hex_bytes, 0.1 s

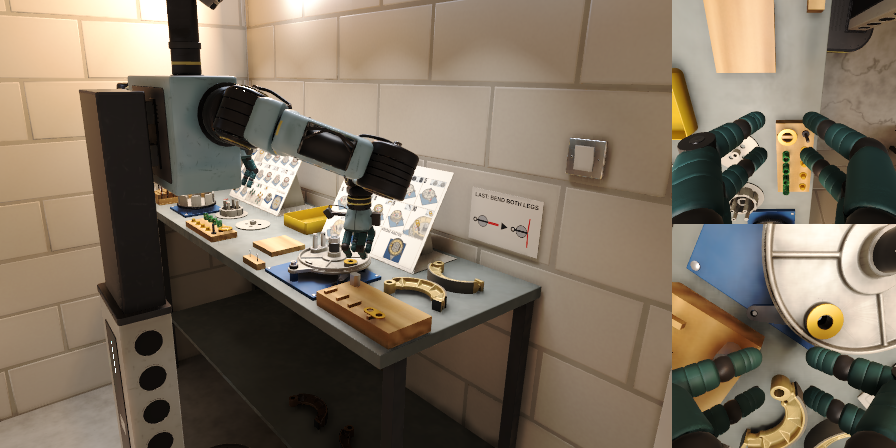R 58 447 1185, 0 100 1, 29 -1 96, 30, tips 19 -23 109, 19 24 109, -19 23 109, -19 -23 109. L -300 327 1525, -1 100 0, -81 -1 -59, 32, tips 19 24 131, 19 -24 131, -19 -24 131, -19 23 131. Base. Camera 527, 0 29 96, 100 0 0

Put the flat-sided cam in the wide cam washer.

7A777E7E28137F098FBAC800800800800800800800800800800800800800800800800800800B74800800800800800800800800800800800800800800800
